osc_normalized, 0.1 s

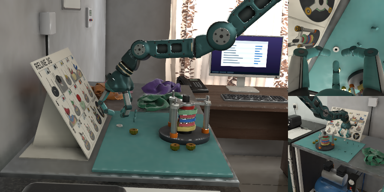R 635 -68 45, 0 0 -100, -100 -4 0, 32, tips 0 -24 136, 21 12 136, -21 12 136. Base. Camera 530 1129 400, 2 -97 -23, -100 -3 3

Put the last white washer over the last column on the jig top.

[0.000, 0.003, -0.063, 0.000, 0.000, 0.000, 0.57, 0.000, 0.000, 0.000, 0.000, 0.000, 0.000, 0.000, 0.000, 0.000, 0.000, 0.000, 0.000]
